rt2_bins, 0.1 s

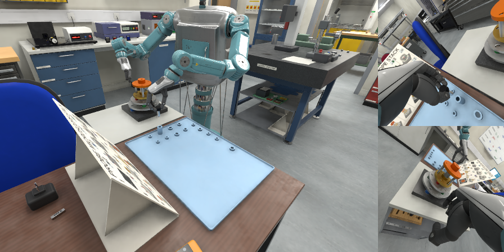R 461 -260 114, 0 1 -100, 53 85 0, 30, tips 16 16 107, 16 78 108, 6 44 74. L 638 149 139, 0 1 -100, -85 53 0, 15, tips 15 -32 124, 24 -61 125, 6 -63 125. Base. Camera 1172 682 514, -70 -48 -53, -58 81 3

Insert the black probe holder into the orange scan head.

0 128 128 128 128 128 128 176 128 128 128 128 128 128 128 128 128 126 122 138 128 128 125 253 128 128 128 128 128 128 128 128 128 128 128 128
